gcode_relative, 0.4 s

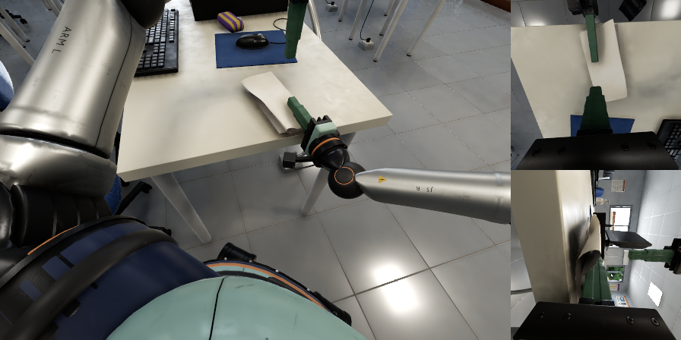R 500 157 764, 65 76 0, 6 -6 100, 0. L 539 195 858, 0 2 -100, -74 67 2, 0. Camera 102 35 1082, 49 27 -83, 49 -87 0

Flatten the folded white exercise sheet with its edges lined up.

T1 G91 G1 X0.9 Y-0.9 Z-3.6
T2 G91 G1 X0.0 Y-0.1 Z0.0 A0.0 B0.0 C0.0 S0.2
